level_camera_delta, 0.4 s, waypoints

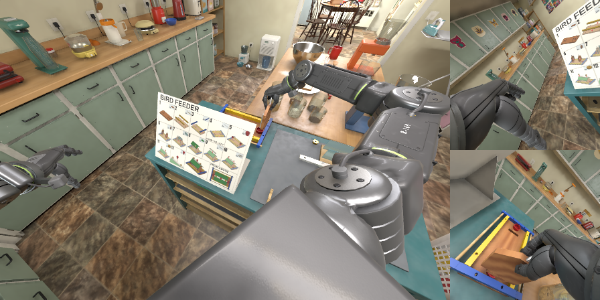R 200 422 579, 0 100 0, -82 0 58, 7, tips 12 26 105, 20 45 106, 5 47 106, -9 36 47, -18 35 43. L -416 363 218, -9 97 24, 33 26 -91, 81, tips 13 10 103, 18 -89 104, 3 -90 105, -11 -90 102, -24 -88 86. Base. Head -35 52. Camera 600, 0 79 61, 100 0 0

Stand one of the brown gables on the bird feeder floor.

R456510521500485500493t503519493i497488495m499493497r500499500l500500500 L500500500500500500500 B500500500
